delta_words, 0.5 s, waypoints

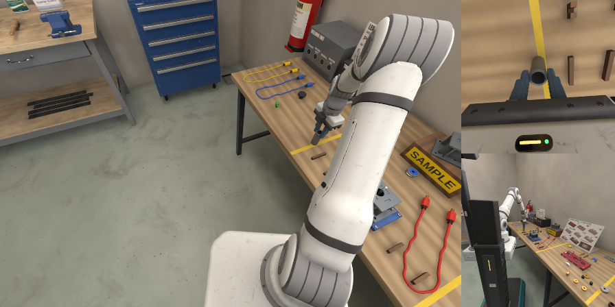R 372 641 578, 1 100 1, 32 1 -95, 30. Base. Head 4 54. Camera 712, 0 81 59, 100 0 0

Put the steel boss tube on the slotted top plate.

R up 28 near 1 tipaway 0 close 29 B500500500
